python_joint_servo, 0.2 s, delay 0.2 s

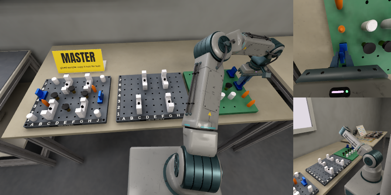R joints 8 62 -65 79 56 74 102, 515 -404 58, 1 0 -100, -4 100 0, 18. Torso joints 494. Base. Head -1 54. Camera -4 149 645, 58 -1 -81, -1 -100 0
arm.servo_j([0.139, 1.080, -1.126, 1.371, 0.986, 1.287, 1.786])
arm.gripper.move(0.018)
torso.move(0.494)
base.move(0.000, 0.000, 0.000)
head.move(-0.015, 0.951)

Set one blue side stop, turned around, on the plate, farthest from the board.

arm.servo_j([0.139, 1.066, -1.134, 1.363, 0.973, 1.304, 1.793])
arm.gripper.move(0.000)
head.move(-0.017, 0.949)
